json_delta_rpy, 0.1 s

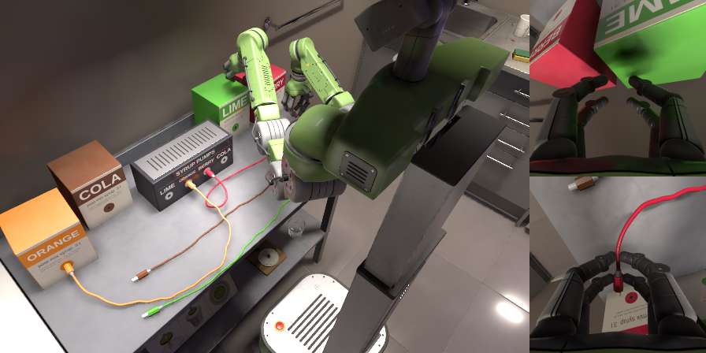R 511 -292 106, -1 0 -100, 31 95 0, 2, tips 19 -8 147, 18 9 147, -18 14 146, -18 -13 146. L 692 -160 244, 55 -27 -79, 42 91 -2, 28, tips 18 22 147, 18 -22 146, -18 -22 147, -18 22 146. Base. Camera -212 684 1025, 45 -51 -73, -72 -69 4

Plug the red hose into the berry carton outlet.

{"right": {"position": {"x": 0.1, "y": -3.5, "z": -5.9}, "rotation": {"roll": 0.1, "pitch": 0.1, "yaw": 3.9}, "grip": 0.00}, "left": {"position": {"x": 9.1, "y": -17.6, "z": 0.1}, "rotation": {"roll": -0.4, "pitch": -1.5, "yaw": -0.9}}}
